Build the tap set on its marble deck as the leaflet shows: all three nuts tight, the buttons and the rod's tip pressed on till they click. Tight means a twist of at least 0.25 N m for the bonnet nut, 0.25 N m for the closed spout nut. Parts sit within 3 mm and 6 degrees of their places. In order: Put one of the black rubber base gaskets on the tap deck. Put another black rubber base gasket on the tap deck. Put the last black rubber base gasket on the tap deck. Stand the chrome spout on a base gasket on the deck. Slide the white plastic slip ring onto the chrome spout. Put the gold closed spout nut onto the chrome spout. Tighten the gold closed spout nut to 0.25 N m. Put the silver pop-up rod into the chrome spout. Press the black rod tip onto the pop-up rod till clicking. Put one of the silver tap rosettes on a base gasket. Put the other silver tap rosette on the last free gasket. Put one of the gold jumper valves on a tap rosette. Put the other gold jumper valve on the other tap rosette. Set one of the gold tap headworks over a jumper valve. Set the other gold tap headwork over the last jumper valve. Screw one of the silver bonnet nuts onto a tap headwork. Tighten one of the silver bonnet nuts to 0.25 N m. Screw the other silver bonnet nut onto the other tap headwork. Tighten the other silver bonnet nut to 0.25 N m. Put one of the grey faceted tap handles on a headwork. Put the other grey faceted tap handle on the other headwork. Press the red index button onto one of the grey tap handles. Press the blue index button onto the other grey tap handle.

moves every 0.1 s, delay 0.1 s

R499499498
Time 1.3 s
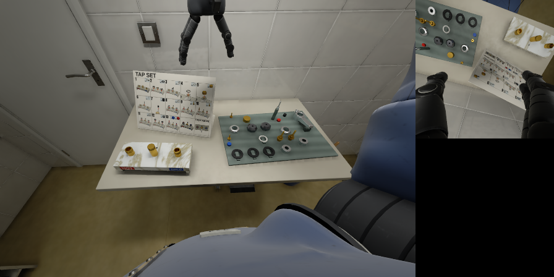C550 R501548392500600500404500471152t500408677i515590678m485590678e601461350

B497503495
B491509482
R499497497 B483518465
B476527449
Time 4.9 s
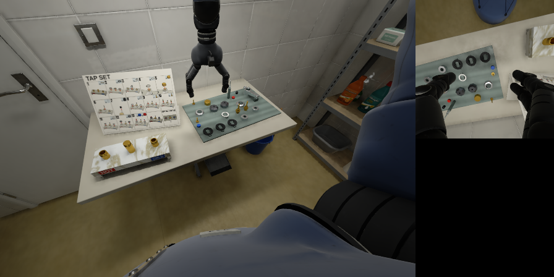C550 R501585389501600499401501489118t500427677i515567678m485567678e600468356

R500564491501514501500t500507500i500489500m500489500e500537525
R500565492500513501500t500508500i500489500m500489500e498537524
R500562493500511501500t500509500i500488500m500488500e498541524
R500554494501508501500t500509499i500488496m500488496e500544523
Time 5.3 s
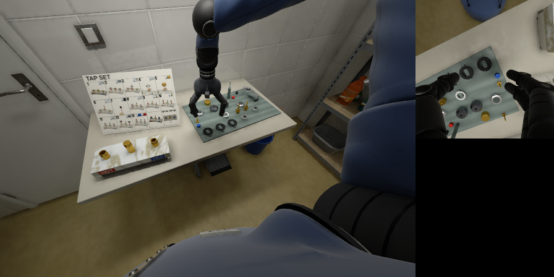C550 R501612386500600499400500508096t500436677i515554678m485554678e599482367

R500545494501505500500t500509500i500488491m500488491
R500535494501503500500t500509499i500490488m500490488
R499527495t500509500i500495492m500495492
R500515497t500512493i500496493m500496493
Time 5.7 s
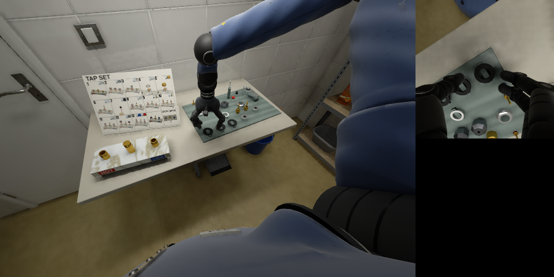C550 R501631384501600500401501515070t500447676i515539668m485539668e597497375

R500505498t500512488i500498496m500498496
Rt500509490
Rt500505493
Rt500503497
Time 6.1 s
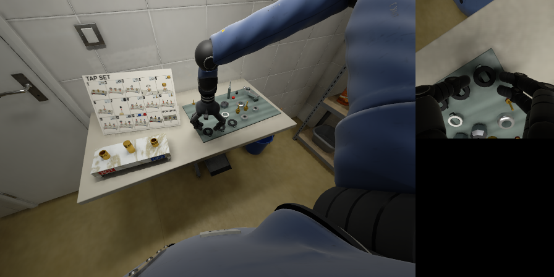C550 R501634384500600500401500515053t500460666i515536663m485536663e597500376

Rt500501502i500498499m500498499
Rt500499501i500501500m500501500
R499497498t500499499i500501500m500501500
Rt500500496i500501500m500501500
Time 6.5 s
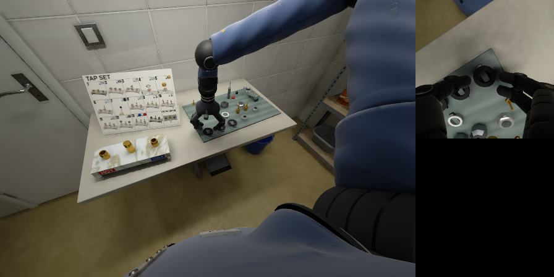C550 R501634384500600500401500515052t500461665i515536663m485536663e597500376

Rt500501497
hold
hold
R500506501
R501513502499500501500
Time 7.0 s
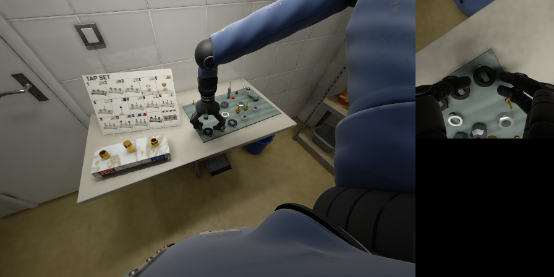C550 R501633383500600500401500515052t500462662i515536663m485536663e597500376

R501516501e502513504
R501513500e500509503
R499508499
R499504499t500503497i500496497m500496497
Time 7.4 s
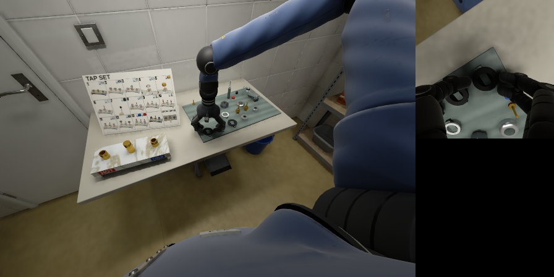C550 R502639384500600499401500515051t500462662i515536663m485536663e597503377

Rt500504497i500495497m500495497
R500500499
Rt500503499i500496499m500496499
Rt500498501i500495500m500499500
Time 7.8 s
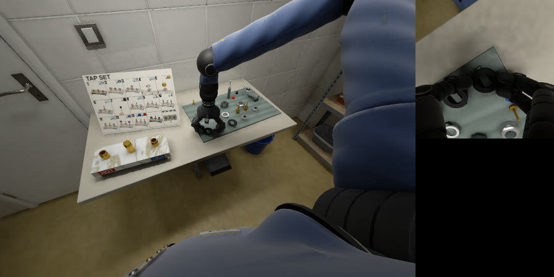C550 R502641384499600499401499515044t500466659i515532660m485533660e597504378

Rt500499502i500499500
Rt500501501i500498499m500497499
Rt500504499i500497498m500496498
R499499499t500504499
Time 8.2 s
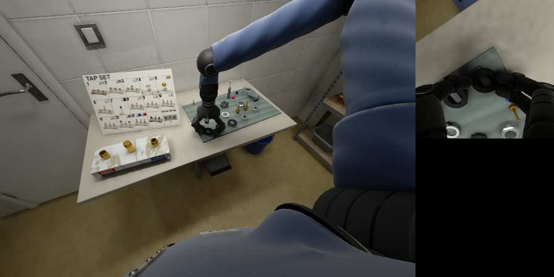C550 R502641384499600499401500515045t500464660i515531660m485532660e597504378

Rt500505498i500496499
Rt500505497m500496499
R499498499
R499497499
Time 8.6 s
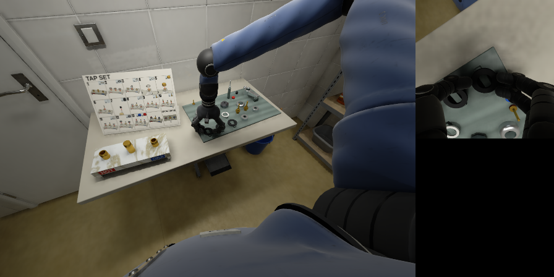C550 R502641384499600499401500515044t500464660i515531660m485532660e597504378

R500493499
R498489498
R488485494
R475483488e479489502
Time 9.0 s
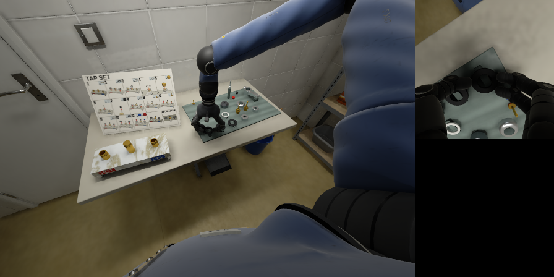C550 R501638384499600499401499515044t500465659i515531660m485532660e597503377

R462482482e466487505
R453481479500499500500e459488506
R447480476e453489506
R446479475500498500500e451488504
